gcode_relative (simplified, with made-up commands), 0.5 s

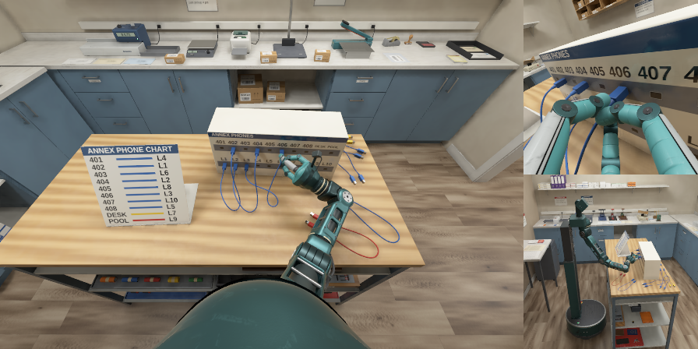R 632 -80 157, 80 59 -5, 38 -58 -72, 4, tips 0 -10 153, -9 -5 134, -9 5 152. Base. Head 0 50. Camera 103 0 688, 64 0 -76, 0 -100 0

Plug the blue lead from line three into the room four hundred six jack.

G91 G1 X5.3 Y-0.4 Z-0.5 A0.0 B0.0 C0.0 S0.0
M100 (thumb) 0.0 -8.7 4.9
